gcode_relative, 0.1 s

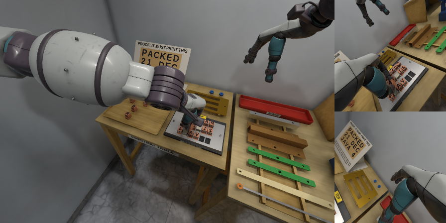R 685 -369 254, 0 0 -100, 100 0 0, 119, tips 21 -14 152, 30 130 154, 6 130 154. L 559 -110 91, 2 -1 -100, -71 70 -2, 5, tips 22 -40 153, 24 -75 155, 9 -56 79. Base. Head -3 46. Camera 244 -4 487, 70 -3 -72, -5 -100 0

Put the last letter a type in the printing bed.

T2 G91 G1 X-5.5 Y-8.1 Z-0.2 A-0.3 B-0.3 C3.8 S0.0
